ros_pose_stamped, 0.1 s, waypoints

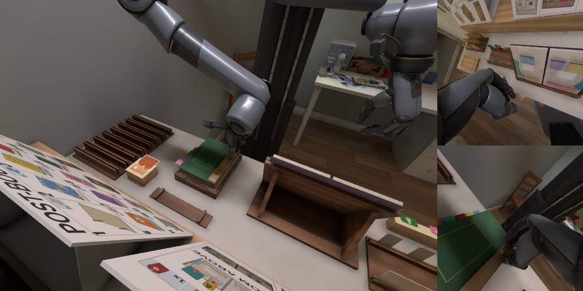R 176 -208 82, 1 1 -100, -97 24 0, 29, tips 17 24 123, 26 69 125, 6 70 124, -13 40 66. L 307 85 271, -44 -8 -90, -83 -34 44, 10, tips 17 -33 124, 25 -60 124, 6 -61 125, -14 -61 121. Base. Camera 676 -337 513, -76 12 -64, 9 99 8
right_pose: {position: {x: 0.1763, y: -0.2075, z: 0.0817}, orientation: {x: -0.614, y: 0.789, z: 0.002, w: 0.006}}
right_gripper: {position: 0.0287}
right_thumb: {thumb_x: 0.0170, thumb_y: 0.0242, thumb_z: 0.1233}
right_index: {index_x: 0.0256, index_y: 0.0693, index_z: 0.1246}
right_middle: {middle_x: 0.0056, middle_y: 0.0695, middle_z: 0.1242}
right_ring: {ring_x: -0.0131, ring_y: 0.0401, ring_z: 0.0663}
left_pose: {position: {x: 0.3068, y: 0.0851, z: 0.2711}, orientation: {x: 0.804, y: -0.549, z: -0.160, w: 0.161}}
left_gripper: {position: 0.0103}
left_thumb: {thumb_x: 0.0166, thumb_y: -0.0333, thumb_z: 0.1238}
left_index: {index_x: 0.0247, index_y: -0.0598, index_z: 0.1244}
left_middle: {middle_x: 0.0056, middle_y: -0.0606, middle_z: 0.1248}
left_ring: {ring_x: -0.0138, ring_y: -0.0610, ring_z: 0.1212}
base: {forward: 0.0000, left: 0.0000, turn_left: 0.000}

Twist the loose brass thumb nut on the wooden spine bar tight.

right_pose: {position: {x: 0.1762, y: -0.2078, z: 0.0818}, orientation: {x: -0.720, y: 0.694, z: 0.001, w: 0.003}}
right_gripper: {position: 0.0288}
right_thumb: {thumb_x: 0.0172, thumb_y: 0.0243, thumb_z: 0.1233}
right_index: {index_x: 0.0251, index_y: 0.0694, index_z: 0.1245}
right_middle: {middle_x: 0.0056, middle_y: 0.0700, middle_z: 0.1252}
right_ring: {ring_x: -0.0131, ring_y: 0.0401, ring_z: 0.0668}
left_pose: {position: {x: 0.3066, y: 0.0858, z: 0.2712}, orientation: {x: 0.807, y: -0.545, z: -0.159, w: 0.163}}
left_gripper: {position: 0.0106}
left_thumb: {thumb_x: 0.0163, thumb_y: -0.0334, thumb_z: 0.1236}
left_index: {index_x: 0.0243, index_y: -0.0600, index_z: 0.1244}
left_middle: {middle_x: 0.0056, middle_y: -0.0598, middle_z: 0.1241}
left_ring: {ring_x: -0.0134, ring_y: -0.0609, ring_z: 0.1212}
base: {forward: 0.0000, left: -0.0004, turn_left: -0.001}
